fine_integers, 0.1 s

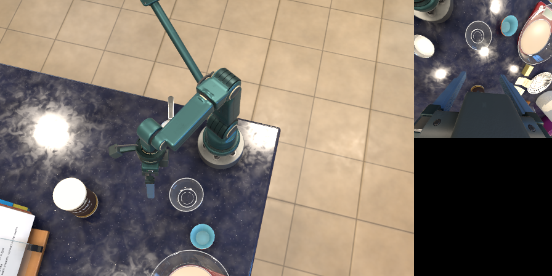R 242 44 216, 19 10 -98, 50 85 18, 80. Camera 250 354 1237, -17 -31 -94, -86 51 -1
24232,4371,21620,8013,28711,2252,8000

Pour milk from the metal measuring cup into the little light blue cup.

23694,-2662,19034,13163,27338,1739,8000
